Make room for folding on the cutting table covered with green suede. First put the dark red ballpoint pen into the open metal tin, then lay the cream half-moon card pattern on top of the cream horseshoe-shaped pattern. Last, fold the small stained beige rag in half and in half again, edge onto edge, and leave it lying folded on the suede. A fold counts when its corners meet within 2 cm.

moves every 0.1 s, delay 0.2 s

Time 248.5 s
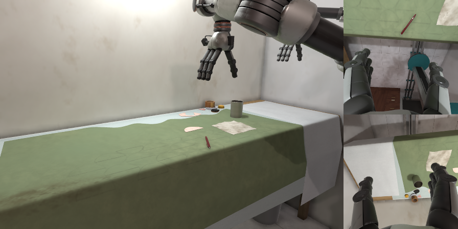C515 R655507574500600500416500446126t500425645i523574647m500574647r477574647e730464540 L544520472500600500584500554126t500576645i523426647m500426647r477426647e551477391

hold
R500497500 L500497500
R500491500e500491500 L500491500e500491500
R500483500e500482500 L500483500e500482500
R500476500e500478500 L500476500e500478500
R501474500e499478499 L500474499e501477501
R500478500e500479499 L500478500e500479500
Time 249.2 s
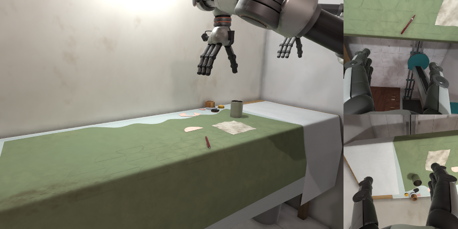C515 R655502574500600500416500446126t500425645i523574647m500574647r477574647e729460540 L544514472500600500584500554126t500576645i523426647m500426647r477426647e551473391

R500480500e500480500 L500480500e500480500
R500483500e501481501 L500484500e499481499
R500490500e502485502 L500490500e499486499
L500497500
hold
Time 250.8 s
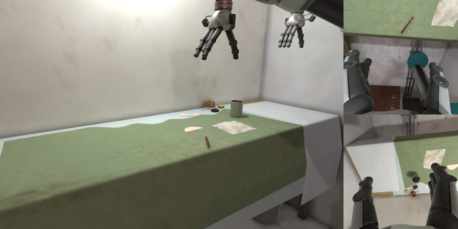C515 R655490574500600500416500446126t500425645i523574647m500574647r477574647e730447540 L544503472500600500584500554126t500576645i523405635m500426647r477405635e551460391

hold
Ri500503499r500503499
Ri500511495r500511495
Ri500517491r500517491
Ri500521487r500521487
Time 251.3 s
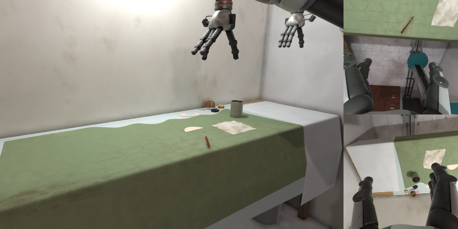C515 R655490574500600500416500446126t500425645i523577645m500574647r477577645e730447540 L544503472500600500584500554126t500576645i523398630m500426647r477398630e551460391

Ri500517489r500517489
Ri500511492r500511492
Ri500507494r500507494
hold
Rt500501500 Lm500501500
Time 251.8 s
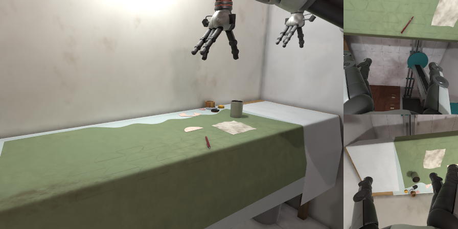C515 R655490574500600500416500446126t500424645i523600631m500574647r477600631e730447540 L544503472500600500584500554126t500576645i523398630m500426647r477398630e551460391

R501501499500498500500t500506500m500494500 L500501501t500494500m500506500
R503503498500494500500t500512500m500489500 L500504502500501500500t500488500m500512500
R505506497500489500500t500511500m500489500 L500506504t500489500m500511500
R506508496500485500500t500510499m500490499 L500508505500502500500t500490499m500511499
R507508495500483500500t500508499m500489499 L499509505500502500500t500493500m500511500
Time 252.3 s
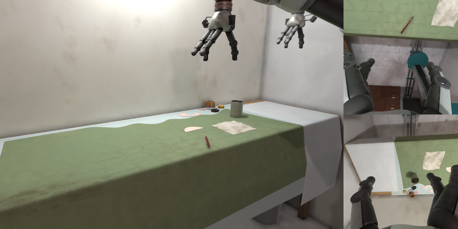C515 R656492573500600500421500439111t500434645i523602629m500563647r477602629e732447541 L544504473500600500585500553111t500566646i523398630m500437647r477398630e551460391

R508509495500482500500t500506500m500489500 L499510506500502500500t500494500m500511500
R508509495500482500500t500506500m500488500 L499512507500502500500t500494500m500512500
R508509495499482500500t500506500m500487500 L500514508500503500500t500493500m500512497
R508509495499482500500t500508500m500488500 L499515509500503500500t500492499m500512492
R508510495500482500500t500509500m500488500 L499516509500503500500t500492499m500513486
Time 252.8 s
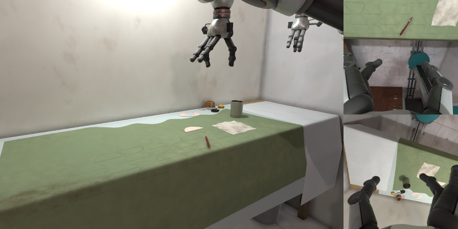C515 R661496571500600500446500416085t500444645i523602629m500546647r477602629e738449543 L544510477500600500587500549085t500556646i523398630m500454646r477398630e550462395

R507509495500482500500t500509500m500488500 L499515509501504500500t500491499m500512487
R507509495500483500500t500509500m500488500 L500516509501504500500t500491496m500510491
R508509495500483500500t500509500m500488500 L499516509500503500500t500490493m500510497
R508509495500482500500t500509500m500488500 L499516509500503500500t500490490m500506499
R508509495500482500500t500509500m500495500 L499515510500503501500t500489487m500505500
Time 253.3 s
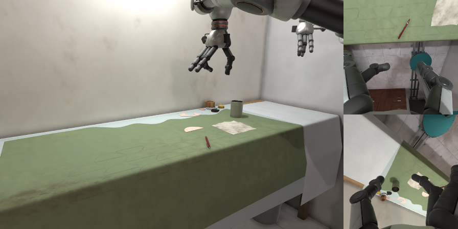C515 R665502568500600500477500403056t500455645i523602629m500529647r477602629e745452545 L543519482500600500590500543053t500543642i523398630m500473631r477398630e549465399

R508509494499482500500t500511500m500495500e509503501 L499516510500503501500t500489490m500504500e501501509
R508509495499482499500t500512500m500496500 L499516509500503500500t500491494
R508509495500482500500t500512500 L499516508501503500500t500493498
R507509494500482500500t500513500m500498500 L499516509501504500500t500494500
R508510495500483500500t500505499i500499501m500492498r500499501 L500516509500504500500
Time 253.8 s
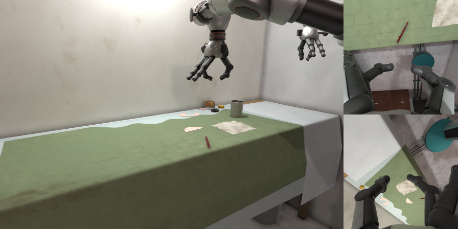C515 R669507565500600500512500401033t500469645i523602629m500520647r477602629e750455546 L543528487500600500593500538032t500528628i523398630m500479631r477398630e549468404

R508509495500483500500t500514495i500497503m500478491r500497503 L500516509500503500500t500495499i500501500m500505498r500501500
R508509495500482500500t500502499i500501500m500499500r500501500 L499516509500503500500t500498500i500500499m500501500r500500499
R508509495500482500500t500502500m500508502 L499516508500504500500t500499499i500500499m500504498r500500499
R507509494500482500500t500498502 L499516508500504500500t500495498i500503503m500508497r500503503
R507509495500482500500m500507502 L499517508501504500500t500499501i500499500m500498501r500499500
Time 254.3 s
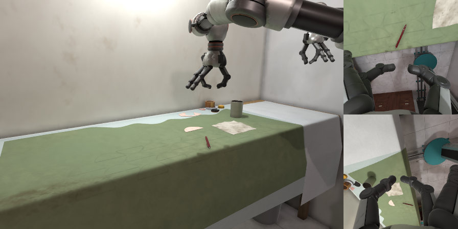C515 R674512562500600500545501411015t500480644i523603629m500513645r477603629e756459547 L542537492500600500595500531024t500523629i523399630m500482630r477399630e549471409

R508509495500482500500 L500517507501503500500t500500501
R508509495499483499500 L499517507500503500500t500501501
R508509495499483499500e507503500 L499517507500504501500
R508510495500482500500 L499517507500505501500
R508509494500482500500 L500518506500504500500
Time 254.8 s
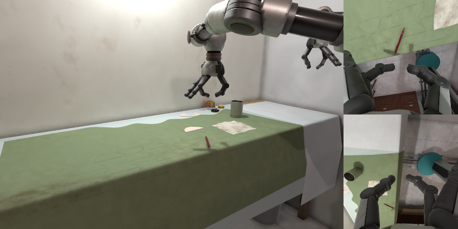C515 R678517559500600500572500431023t500478645i523603629m500519647r477603629e760462548 L542546496500600500597500524024t500522629i523398629m500480631r477398629e548476414

R508509495500482500500 L500517505500504500500e501504507
R508509495500482500500 L499517506501504500500
R508509495500482500500 L499517506501504500500
R507509495500482500500 L500518505500504500500
R507509494500483500500 L500518504500505500500
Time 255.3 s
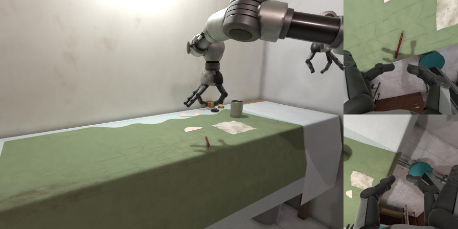C515 R682522557500600500592500460023t500478645i523603629m500519647r477603629e765465549 L542556499500600500599500516024t500522629i523398630m500480631r477398630e549479418

R508509495500483500500 L499518505500505500500
R508509495500482500500 L500518504500504500500
R508509495499482500500 L500518504500504500500
R508509494499482500500 L499518504501505501500
R508509495500482500500 L499517504501504501500
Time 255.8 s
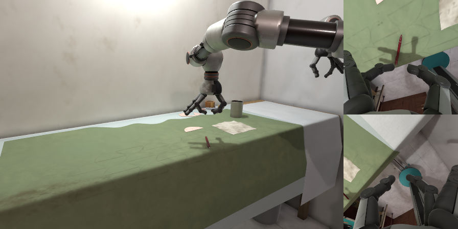C515 R687527554500600500600500493023t500478645i523603629m500519647r477603629e770470549 L541566502500600499600500508024t500522629i523398630m500480631r477398630e549485422

R507509495500482500500e507503499 L500516504500504500500
R507509494500483500500 L500515504500504500500
R508510495500483500500 L500513503500503500500
R508509495500482500500 L500511502500503500500
R508509495500482500500 L500509502
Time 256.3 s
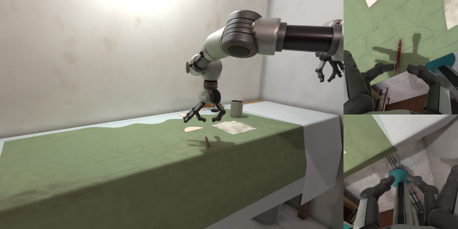C515 R691532551500600500596500527023t500478645i523603629m500519647r477603629e774473549 L541575504500600500600500500024t500522629i523398630m500480631r477398630e550490426

R508508495500484500500 L500508502501502500500
R506507496500487500500 L500506502
R504505497500490500500 L500505501500501500500
R502503498
R501501500500498500500
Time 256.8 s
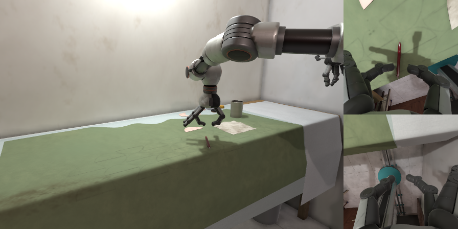C515 R694536549500600500586500551023t500478645i523603629m500519647r477603629e777476549 L541578505500600500600500497024t500522629i523398630m500480631r477398630e550492427

R500500500
hold
hold
L498507502
L496517504500499500500
L496525504500498500500
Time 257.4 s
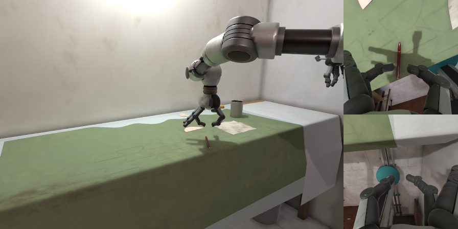C515 R695536548500600500584500554023t500478645i523603629m500519647r477603629e778476548 L541579505500600500600500497024t500522629i523398630m500480631r477398630e550493428

L497529503
L499526501500499500500
L500518500
L500511500
L500508500
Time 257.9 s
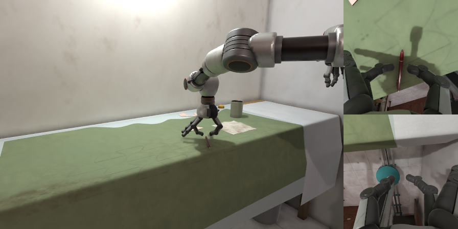C515 R695536548500600500584500554023t500478645i523603629m500519647r477603629e778476548 L539592506501600500600499499025t500522629i523398630m500480631r477398630e552501431

L500505500
hold
L500501500
hold
hold
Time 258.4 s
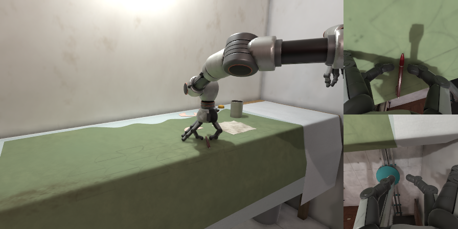C515 R695536548500600500584500554023t500478645i523603629m500519647r477603629e778476548 L539595506500600500600500499025t500522629i523398630m500480631r477398630e552503432

Lt500495500m500504500
Lt500494500m500505500
L500500500
Lm500505500
Lt500497500m500505500
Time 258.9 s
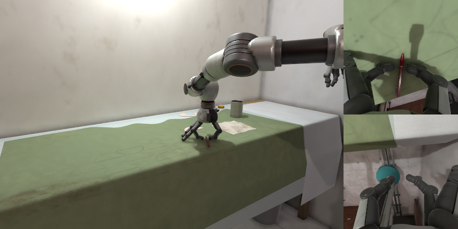C515 R695536548500600500584500554023t500478645i523603629m500519647r477603629e778476548 L539595506500600500600500499017t500518629i523398630m500483630r477398630e552502432

Lm500505500
Lt500497500m500505500
Lt500496500m500505500
Lt500496500m500505500
Lt500499499m500502499
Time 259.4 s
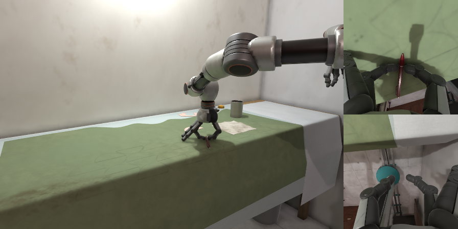C515 R695536548500600500584500554023t500478645i523603629m500519647r477603629e778476548 L539595506500600500600500499007t500515629i523398630m500489631r477398630e552502432

Lt500497498i500501501m500506497r500501501
Li500504503m500507496r500504503
Lt500496498i500505504r500505504
Li500505504m500506497r500505504
Li500506505r500506505
Li500506505r500506505
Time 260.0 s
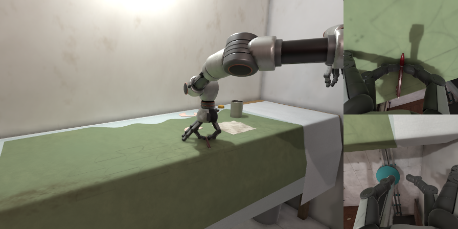C515 R695536548500600500584500554023t500478645i523603629m500519647r477603629e778476548 L539595506500600500600500499004t500514629i523400632m500492630r477400632e552502432

hold
hold
Li500503503r500504503
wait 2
L501495500e500493501
L501488500r500505503e499491498
L500479500m500506497r500504503e497489496
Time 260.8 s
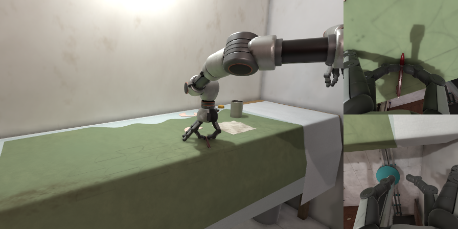C515 R695536548500600500584500554023t500478645i523603629m500519647r477603629e778476548 L539594506499600500600501499004t500513629i523403634m500492630r477403634e552501432

Re499496499 L500470500t500496498i500501500m500507497r500505504
L500461499i500501501m500508496r500507504
L500457500t500495497i500501501r500505503
L500465500t500494497i500501500m500509495
L500476500i500501501r500505503
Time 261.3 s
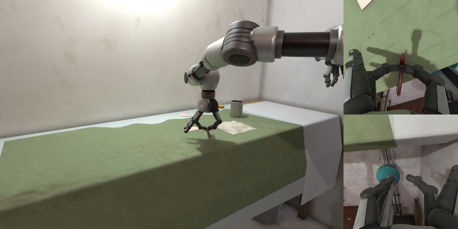C515 R695536548500600500584500554023t500478645i523603629m500519647r477603629e778475548 L539579506500600500600500499003t500513629i523410639m500492631r477412640e551491428

L500488500
Li500504502r500505503
Lt500495497i500503502
hold
Li500503502r500501500
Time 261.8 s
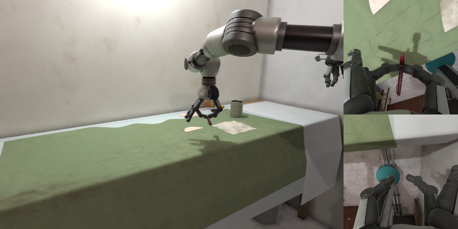C515 R695536548500600500584500554023t500478645i523603629m500519647r477603629e778475548 L539570506500600500600500499003t500513629i523413641m500492631r477418644e550488427

Li500501500 B505500500
B515500500
Li500501500r500503501 B527500500
Li500503502 B537501500
Li500505502 B545501500
B552500500
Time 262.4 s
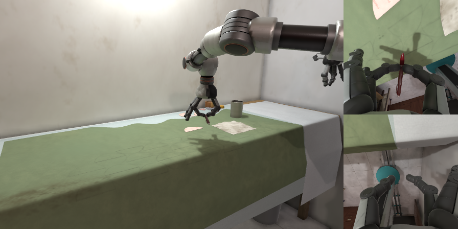C515 R691536554499600501584500554023t500478645i523603629m500519647r477603629e772475557 L536569512500600500600500499003t500513629i523415642m500492631r477421644e545488436

B558500500
L500500501i500503501 B563501500
B566501501
B566500501
B565501500
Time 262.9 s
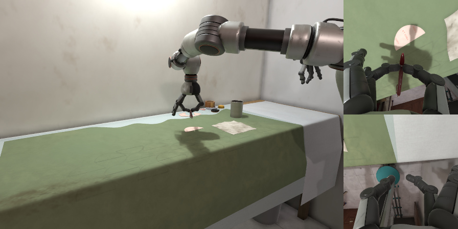C515 R674536581499600500584500554023t500478645i523603629m500519647r477603629e754475584 L518570539500600500600500499003t500513629i523421644m500492631r477422645e527488463

B562501500
B558500500
B552500500
B544501500
B535501500
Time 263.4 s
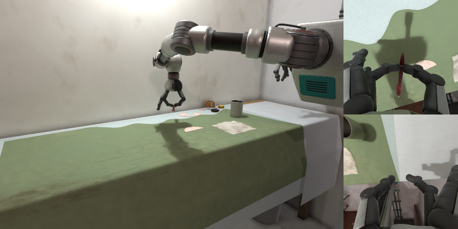C515 R656537607500600500584500554023t500478645i523603629m500519647r477603629e739475607 L501570565500600500600500499003t500513629i523422645m500492631r477422645e512488486

B525500500
R502499498500500500500 B515500500
R502499498
hold
hold
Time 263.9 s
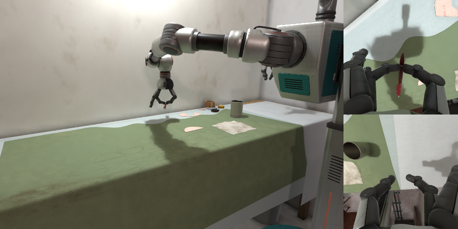C515 R646537623500600500584500554023t500478645i523603629m500519647r477603629e729475622 L491570580500600500600500499003t500513629i523422645m500492631r477422645e502488501

hold
hold
L509494504504499500500
L521485506508499501500
L532476508512498501500
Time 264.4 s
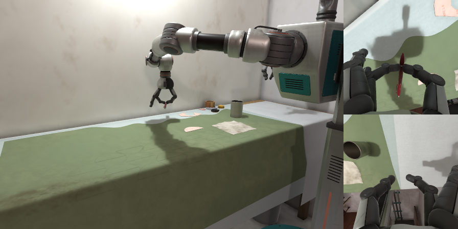C515 R646537622500600500584500554023t500478645i523603629m500519647r477603629e729475622 L492570580500600501600500499003t500513629i523422645m500492631r477422645e502487499

L539472511515498501500
L542470513517498501500
L543470514517497501500
L544471514517497501500e502480492
L546474513517498501500
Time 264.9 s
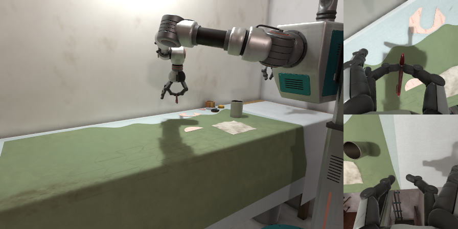C515 R646536622500600500584500554023t500478645i523603629m500519647r477603629e729475622 L511556586496596527600503504003t500513629i523422645m500492631r477422645e500479491

L548477514517498501500
L549480515518497501500
L550485516518497501500
L551489516517498501500
L551492516517497502500e516491532
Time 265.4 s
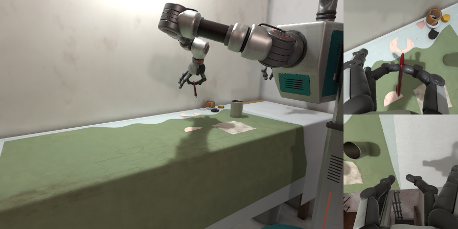C515 R646536622500600500584500554023t500478645i523603629m500519647r477603629e729475622 L537543595491582556599504510003t500513629i523422645m500492631r477422645e504469494

L552496516517497502500e518498538
L552498517518497501500e520508543
L552500517518497501500e523516547
L552500517518497502500e528520550
L552501517517497502500e534523551
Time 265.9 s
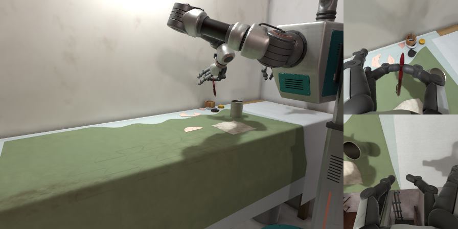C515 R646536622500600500584500554023t500478645i523603629m500519647r477603629e729475622 L565539605486560579599503516003t500513629i523422645m500492631r477422645e514470516

L551501517517497501500e539523549
L547501515516497501500
L536501511512498501500
L524501507508498501500
L511501503505499501500
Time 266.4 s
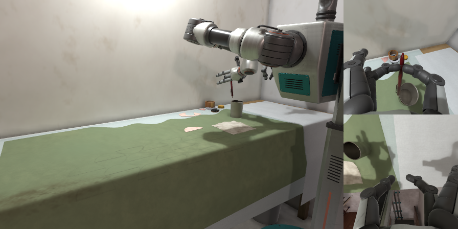C515 R646536622500600500584500554023t500478645i523603629m500519647r477603629e729475622 L592539614481534592598500520003t500513629i523422645m500492631r477422645e533482539

L503500501
hold
hold
L500511499t500495498m500509494e504503503
L500524498e513498508
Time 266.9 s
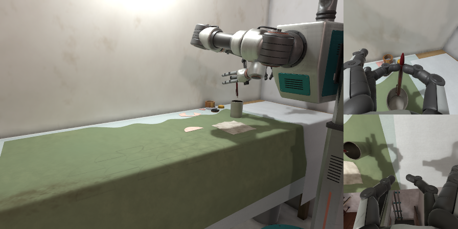C515 R646536622500600500584500554023t500478645i523603629m500519647r477603629e729475622 L596539616479528594598500522003t500513629i523422645m500492631r477422645e536484542

L500534497e528486514
L500537497e540482518
L501535497e540488517
L500531497e535494514
L500525497e529499511
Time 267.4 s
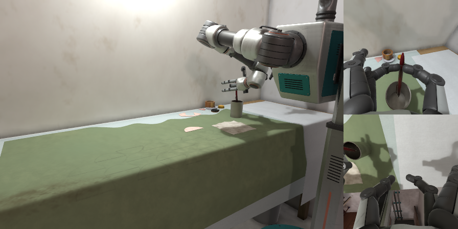C515 R646536622500600500584500554023t500478645i523603629m500519647r477603629e729475622 L596554615480527594598500521003t500513629i523422645m500492631r477422645e551479550

L500519497e522501508
L501516497e518503506
L501513498e515504505
L500507499e509503503
hold
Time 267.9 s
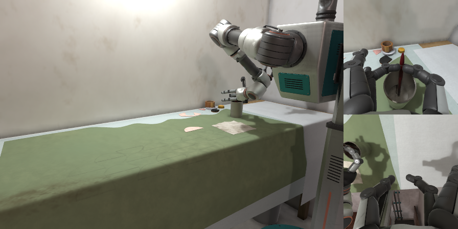C515 R646537622500600500584500554023t500478645i523603629m500519647r477603629e729475622 L596566613479527594598500521003t500513629i523422645m500492631r477422645e563480554

hold
L500500500
Lt500496498m500507495
Lt500499499m500503498
Lt500501500m500499500
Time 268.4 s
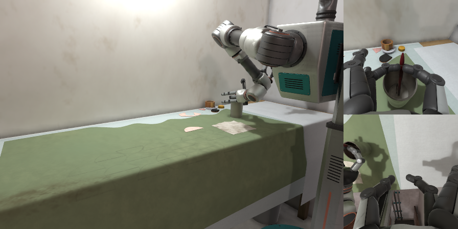C515 R646536622500600500584500554023t500478645i523603629m500519647r477603629e729475622 L596567613479528594598500522003t500513629i523422645m500492631r477422645e564480554

Lt500502500
Lt500502500m500498500
Lt500503500m500497500
Lt500507500i500490495m500492500r500490495
Lt500511500i500486492m500487499r500486492
Lt500515500i500486492m500484500r500486492
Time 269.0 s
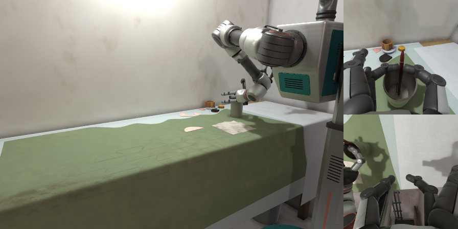C515 R646536622500600500584500554023t500478645i523603629m500519647r477603629e729475622 L596567613479528594598500522008t500515629i523422645m500489631r477422645e564480554

Lt500517503i500487492m500483501r500487491
Lt500511501i500490493r500489492
Li500492493r500491493
hold
hold
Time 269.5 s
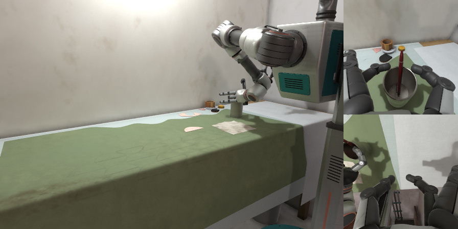C515 R646536622500600500584500554023t500478645i523603629m500519647r477603629e729475622 L596567613479528594598500522046t500533630i523402633m500469632r477402633e564480554

Li500493494
hold
L500499498i500496496
L502494490
L503488481
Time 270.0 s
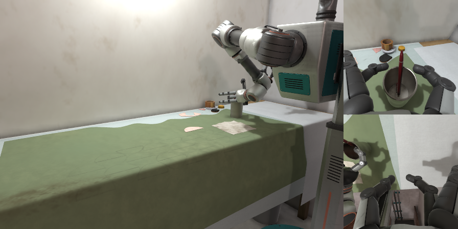C515 R646536622500600500584500554023t500478645i523603629m500519647r477603629e729475622 L596567613479528594598500522049t500535630i523397629m500467632r477398630e564480554

L501482470499497498500
L497479464498494495500
L489485470497491492500
L481493479496488490500e479494491
L477497484495486489500e477497490
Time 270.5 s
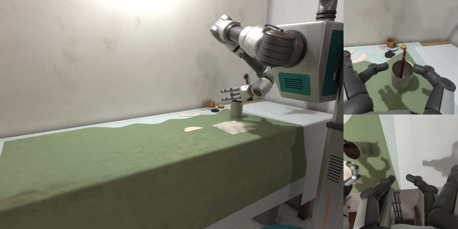C515 R646536622500600500584500554023t500478645i523603629m500519647r477603629e729475622 L595559597474533591595494529049t500535630i523398629m500467632r477398630e559474552

L477498486495486489500
L477499486495487489500
L477499486495487489500
L477499487495487489500
L477499487495487489500
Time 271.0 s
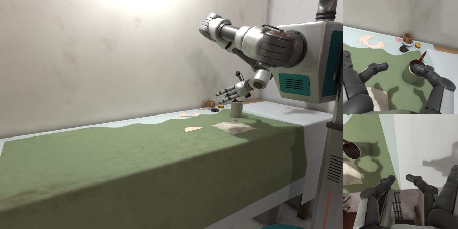C515 R646536622500600500584500554023t500478645i523603629m500519647r477603629e730475622 L583558589461547579582479553049t500535630i523398629m500467632r477398630e544473545

L477499486495487489500e475497482
L477499486495487489500e474497480
L477499487494487489500
L476500487494486489500
L477500487495487489500
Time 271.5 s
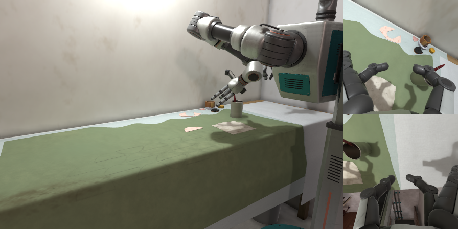C515 R646536622500600500584500554023t500478645i523603629m500519647r477603629e730475622 L570558581455563563560469574049t500535630i523398629m500467632r477398630e529472533

L478501487495487489500
L478503486495487489500
L478505486495487489500e479503474
L479506486494487489500
L480506486494487489500
